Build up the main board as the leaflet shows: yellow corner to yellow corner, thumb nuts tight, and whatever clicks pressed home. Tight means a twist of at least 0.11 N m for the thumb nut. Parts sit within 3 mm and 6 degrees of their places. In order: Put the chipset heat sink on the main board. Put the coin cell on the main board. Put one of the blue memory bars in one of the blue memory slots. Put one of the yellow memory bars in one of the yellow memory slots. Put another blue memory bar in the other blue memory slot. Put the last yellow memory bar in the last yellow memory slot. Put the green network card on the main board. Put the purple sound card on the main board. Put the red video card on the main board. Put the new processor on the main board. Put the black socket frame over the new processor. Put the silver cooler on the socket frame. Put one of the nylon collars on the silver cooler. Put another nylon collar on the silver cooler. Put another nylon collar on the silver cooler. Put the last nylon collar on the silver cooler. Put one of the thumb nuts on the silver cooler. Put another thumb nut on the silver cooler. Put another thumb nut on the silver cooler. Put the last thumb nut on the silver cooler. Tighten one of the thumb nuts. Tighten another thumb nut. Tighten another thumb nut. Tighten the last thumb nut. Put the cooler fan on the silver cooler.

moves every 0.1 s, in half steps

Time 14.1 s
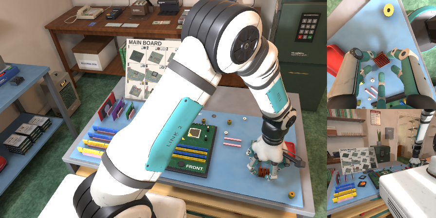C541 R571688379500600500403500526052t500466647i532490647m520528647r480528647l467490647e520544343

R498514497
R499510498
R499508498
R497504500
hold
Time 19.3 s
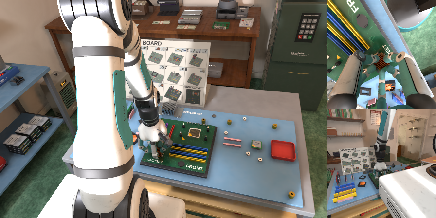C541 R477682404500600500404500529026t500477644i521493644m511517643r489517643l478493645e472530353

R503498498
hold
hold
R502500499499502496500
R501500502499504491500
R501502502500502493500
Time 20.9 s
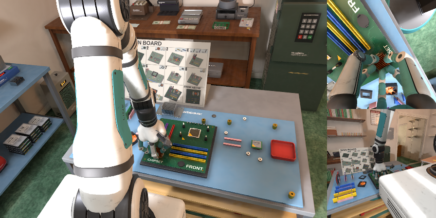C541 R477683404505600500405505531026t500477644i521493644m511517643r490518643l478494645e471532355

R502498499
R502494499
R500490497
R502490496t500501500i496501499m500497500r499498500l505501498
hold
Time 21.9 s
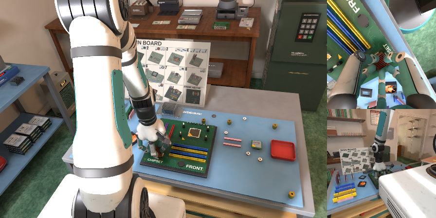C541 R477682404505600499405505531026t500477645i521493645m510517644r489517643l478493645e471531354

R496504498t500501499i496501498r500498499l505501497
R499506496
R502506496
R500504497
R500502497
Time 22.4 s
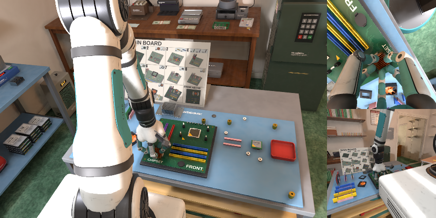C541 R476684404506600500405506532026t500476644i521493645m511517643r489517643l478493645e470532355

R500502497
Rt500503499i494502497m499497498r501497499l506502497
Rt500504499i493503497m498496498r501496499l508503497
R500502497t500505498i492503496m498495497r502495498l509503496
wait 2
R500500497t500502499i496502498m500498499r500498499l505502497
R502498499t500496501i503500501m504504502r496504502l498499500
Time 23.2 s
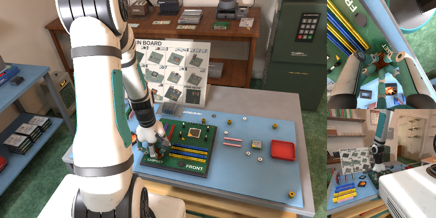C541 R476684404506600500405506532026t500476645i521493644m510517643r489517643l478493645e470532355

Rt500493502i508498502m508508503r493508503l493498501
Rt500492502i509497502m508509503r493509503l492497502
R500498497t500493502m505506502r495506502l493498502
Rt500497501
R500496497i501500500
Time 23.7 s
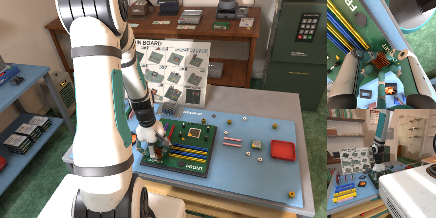C541 R476684404506600500405506532046t500468647i530490646m518525646r482525646l471490647e470532355

R500484497t500501500
R500472497
R502478499
hold
hold
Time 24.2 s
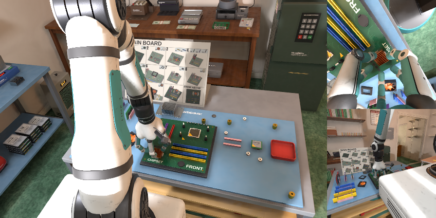C541 R476680404506600500405506532046t500469647i530490646m518525646r482525646l470490647e470530352

hold
Rt500499500
Rt500491503i512496504m505507503r495507503l488496503
Rt500476505i539488505m516522506r484522506l462488505
Rt500458503i563480495m526536503r473538503l437480495
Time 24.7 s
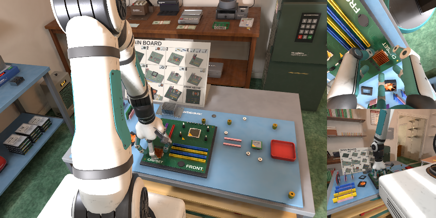C541 R476680404506600500405506532076t500454651i551483652m527537651r473537651l449484652e470530352

Rt500451497i568478481m527537498r471540497l432478482
Rt500465495i548484479m521529495r479529494l452484479
Rt500481496m512517495
Rt500493498i511496491l489496491
hold
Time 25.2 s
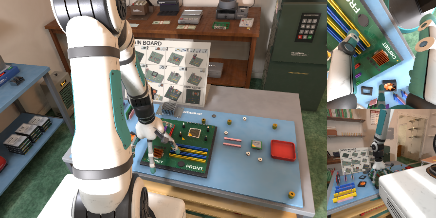C541 R476680404506600500405506532158t500410647i611464631m552572647r448572647l389464631e470530352

hold
R504486499500504500500t500503500m499499500r501499500
R508476504500506500500t500507500m497496500r503496500
R517472510500510500500t500510500m495493500r505493500
R527474517500514500500t500511500m494492500r506492500
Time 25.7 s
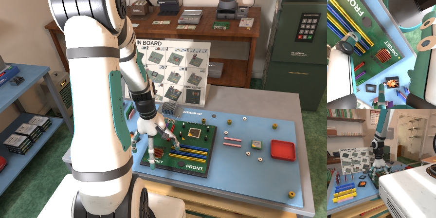C541 R478675406506600499407506537149t500418647i612463629m548567647r451567647l387463629e471529350

R540474531501518502500t500509500m494491500r506491500
R548476539501522502500t500507500m494491500r506491500
R556484546500528500500t500505500m494491500r506491500
R561492550500532500500t500505500m493491500r507491500
R562498551501536502500t500506500m493491500r507491500
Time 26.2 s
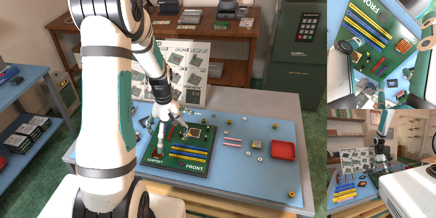C541 R493671419504600498420504560120t500429647i612463629m539554647r461554647l387463629e477531353

R564500550501538502500t500507500m493491500r507491500
R565500549501538502500t500508500m493491500r507491500
R565500549503540500500t500508500m493491500r507491500
R564500547503542500500t500508500m493490500r507490500
R562500549503542500500t500508500m493490499r507490499
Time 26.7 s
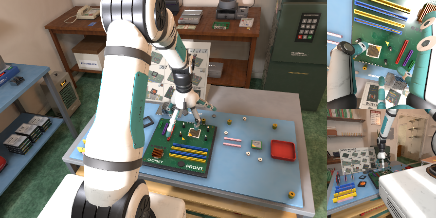C541 R510672433502600498448503586090t500441647i612463629m529540647r471540647l387463629e485539362

R562500549500540500500t500508499m493490494r507490494
R562502549500540500500t500509499m493490490r507490490
R562508551503540500500t500510500m494491488r506491488
R565512552504540499500t500511498m494492491r506492491
R561520550503536500500t500511494m494492495r506492495
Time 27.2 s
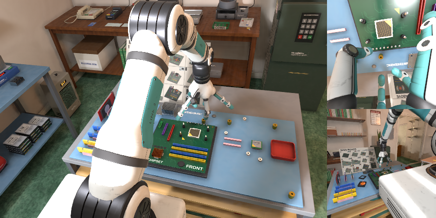C541 R527674447500600498484502599056t500455646i612463629m519526634r481526634l387463629e494551371

R557528545503534500500t500511490m494492498r506492498
R552536541502530499500t500511488m496495499r504495499
R549540536502528499500t500510492m497496500r503496500
R533542525503522500500t500510496m499498500
R519542513504516499500t500508499
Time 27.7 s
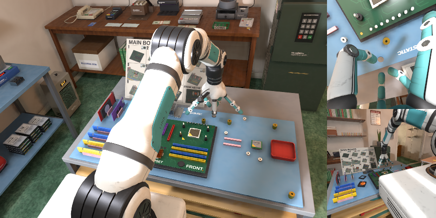C541 R539686457499600499510501600034t500472633i612463629m514519633r486519633l387463629e502567379

R512536506502512499500t500499502m499498499r501498499
R507530503502508499500t500500498i497501503m496495496r504495496l502501502
R504524502502506499500t500503499i501500500m500500499r500500499l500500499
R502518499m501501501r499501501l500500499
R500510497
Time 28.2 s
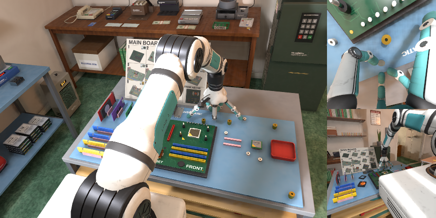C541 R541693458500600499516500599029t500476632i613463629m513518632r487518632l388464630e504574381

hold
Rl500500501
Rl499500500
hold
hold
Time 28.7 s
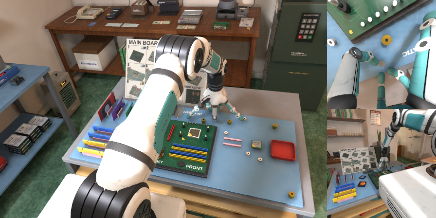C541 R541693458500600500516500599029t500477632i613463629m513518633r487518633l388464630e504574381

R499500498
R498504497l498499498
R498506497
R499506496
R500504497l499500499
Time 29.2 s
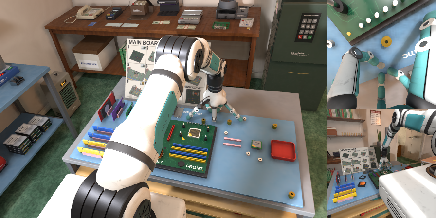C541 R540695458500600500516500599029t500477632i613463629m513518633r487518633l387463629e504575381

R500504497
hold
R500500497
R500500497t500503500m498497500r502497500
Rt500505500m497496500r503496500
Rm497496500r503496500
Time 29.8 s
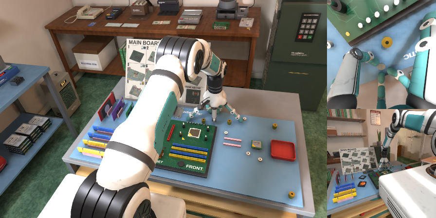C541 R540696458500600500516500599025t500479632i613463629m512516633r488516633l387463629e504575381

Rt500505500m497496499r503496499
Rt500504500m497496500r503496500
Rt500504500m497496500r503496500
Rt500505500m497496500r503496500
Rt500503500m498498500r502498500
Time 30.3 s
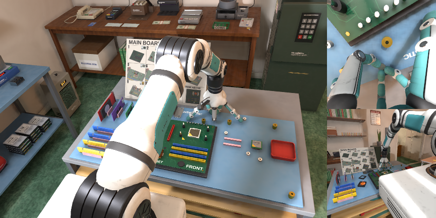C541 R540696458500600500516500599014t500485633i613463629m509512633r491512634l387463629e504575381

Rt500502498i498500502m498498498r502498498l502500501
Rt500503496i495502505m497497496r502497496l505502505
Ri494502505l506502505
Ri493502506m498497497l506502505
Ri494502505l506502505
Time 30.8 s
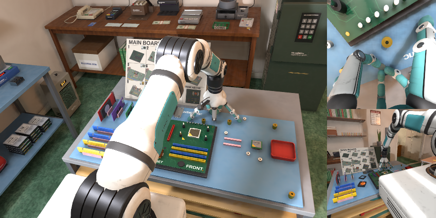C541 R540696458500600500516500599014t500484633i607465634m509512633r491512633l393465634e504575382

Ri494502505l506502505
Ri494502505l506502504
R500490497i496501503l506502504
R499476496
R493456488500502500500l507502504
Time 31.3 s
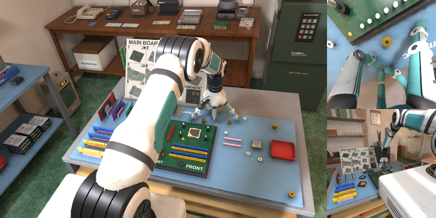C541 R540693457500600500516500599014t500484633i601467639m509511633r491512633l400468639e504574381

R484434472
R470430445500504500500r502498498l506502503
R454442417500506500500
R441462399500506500500
R435482394500506500500
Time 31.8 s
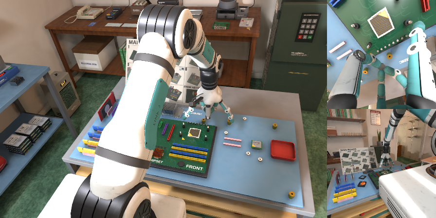C541 R530679441501600500520499598014t500484633i600467640m509511633r491512633l406470642e497550369

R434494392498506501500
R434496392498506501500
R434496392498506501500
R437498393498506501500
R441502395498506501500
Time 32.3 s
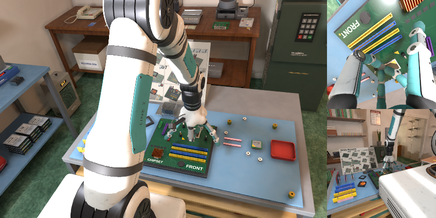C541 R512678411501600500526500597014t500484633i600467640m509511633r491512633l406470642e488534354

R441506399498506501500
R450516415498504501500
R463530435498504501500
R477538458
R490534480
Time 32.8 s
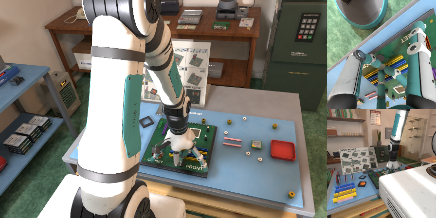C541 R500684391500600500530500596014t500484633i600467640m509511633r491512633l406470642e484530350

R499522491
R502510496
hold
hold
hold
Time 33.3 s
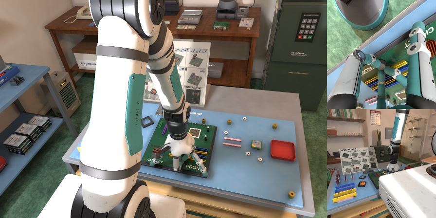C541 R500687391500600499530501596014t500484633i600467640m509511633r491512633l406470642e485532352

R500500500501500502500
R500504497
R500506497501500502500
R499506496
R500504497
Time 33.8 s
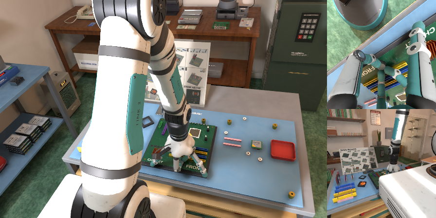C541 R500689390499600500530500596014t500484633i600467640m509511633r491512633l406470642e486532353

R500504497
hold
R500500497
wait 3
Rt500503498i501500499m498498498r502499499
Rt500501499i501500500m499499499r501500499
Rt500499500m500501500r500501500
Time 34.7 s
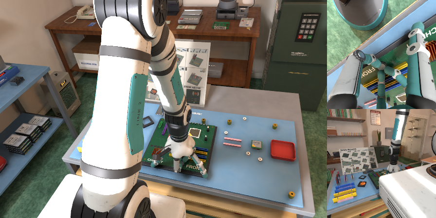C541 R500689390499600500530500596014t500484633i599468641m509511633r491512633l406470642e486533353

Rm501501500r499501500
Rt500498500
Ri499500501m501502500r499502500
Rt500497500i500500501m502503500r498503500
Rt500498500i499500501r498504500
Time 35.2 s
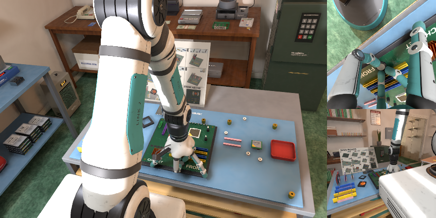C541 R500689390499600500530500596019t500481633i600467640m510513632r490513632l406470642e486533353

Rt500499500i499500500r498503501
Ri500499500r498503501
Ri501500499m501501501
Ri500500501m501501501
Ri500501500r499502502
Rm501501501
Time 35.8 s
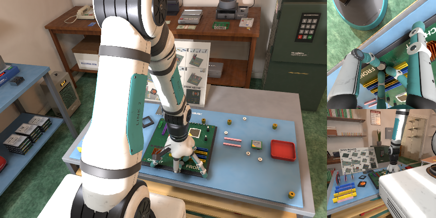C541 R500689390499600500530500596021t500481633i599468641m511514633r489515632l406470642e486533353

hold
R500496497t500499500i502499498m502502501r498502502
R499482498
R493466500m501501500r499501501
R469454515i505498496r500500499l491497495
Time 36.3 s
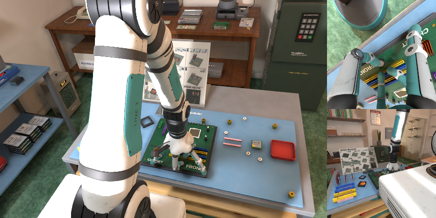C541 R498684391499600500530500596025t500480633i595469643m513516633r487517634l406470642e484531350

R440452534i511497492m499500499r501499499l486495491
R419468552i517495487l485495490
R407488563l489496492
R401498567i510497492l493498494
R399498569
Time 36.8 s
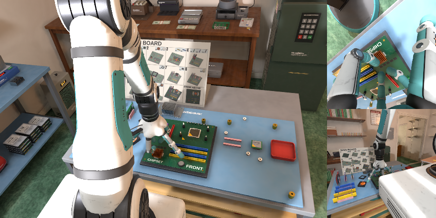C541 R474679407500600500530500596024t500480633i611464631m512516633r488516633l389464631e472530352

R397496565501500502500i502499497
R395496564l496499496
R396496561i502499498l496499496
R399498561i504499496
R400498563501500502500i504499496
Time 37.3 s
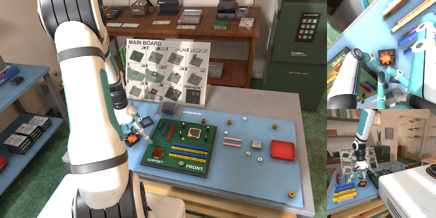C541 R446678425500600500530500595024t500480633i611464631m512516633r488516633l390465632e459536360

R398498564
R401498565i503499497
R410502560i502499498
R428510547
R446520534i503499497
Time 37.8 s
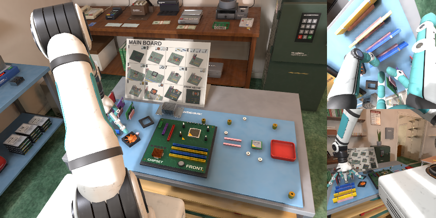C541 R422680441500600500530500595024t500480633i611464631m512516633r488516633l390465632e447547369

R470524520
R489524505
R500514500i502499498
hold
hold
hold
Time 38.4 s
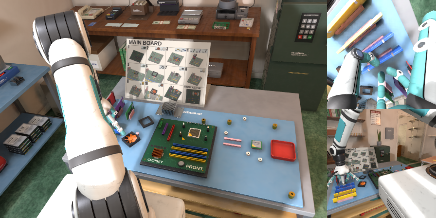C541 R419684443499600500530500595024t500480633i613463629m512516633r488516633l390465632e444552373

R503506493
R504514492
R504516492
R502514496
R500512497
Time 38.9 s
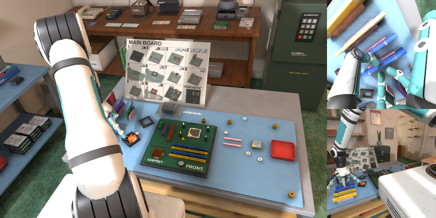C541 R419688442499600500530500595024t500480633i613463629m512516633r488516633l390465632e444553374

R502508499
hold
hold
hold
Rt500503500m498497500r503497500l497499497
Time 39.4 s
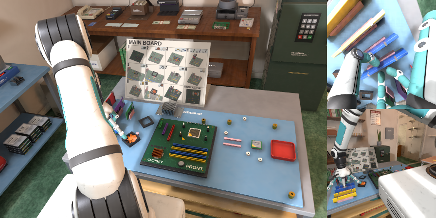C541 R419689443499600500530500595024t500480632i613463629m512516633r488516633l390465632e444554374

Rt500505500m497496500r504496500
Rm497496500
Rt500501500i499500500m499499499r501499499
Rt500503498i498501502m498497498r502497497l499499499
Rt500506496i495502504m496495496r504494496l502500502
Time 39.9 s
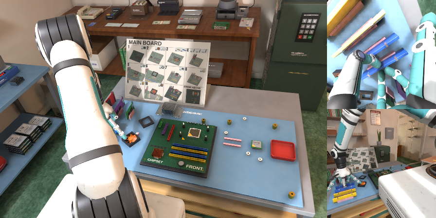C541 R419689443499600500530500595013t500485631i610464632m509512632r492512631l390464632e444554374

Ri494502505m497495497r503495497l505501504
Rt500505497i494502505m497496497r503495497l507502506
R500498497t500504498i496501503m497496497r503496497l506502505
Ri497501502l506502505
hold
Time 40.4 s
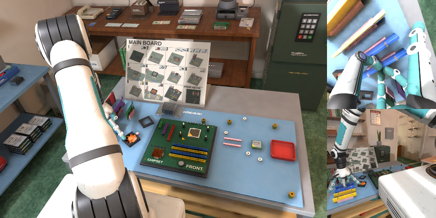C541 R419689443499600500530500596006t500489629i599468641m507509630r493509631l398467638e444554374

Rr504495497
Rm496496497l502501501
Rt500504498i503499498
Ri503499498r504495496l501501501
R500492497l504501502
R502478496
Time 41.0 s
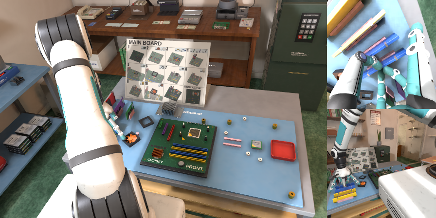C541 R419689443499600500530500596006t500489630i598468641m507509631r493509631l401468640e444554374

R516460491t500505497m496495496l502500501
R542450479l503501501
R572456470r505494495l504501502
R597474464l503501502
R613488458l504502502
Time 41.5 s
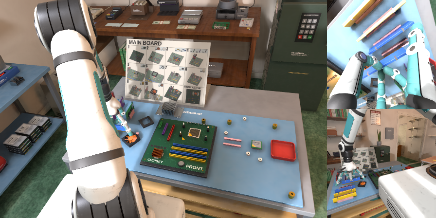C541 R434679437499600501530500596006t500490630i598468641m507509632r493509632l407469643e452544367

R617490454
R617490454t500505497r505494494l501501500
R617492457l502500500
R618492459
R620490457
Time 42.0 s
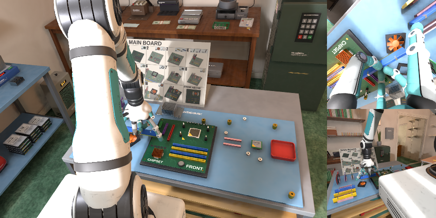C541 R466678425499600500530500596006t500490630i598468641m507509632r493509632l411471645e467536361

R619490456
R616490453
R614488452
R611488456
R599496463
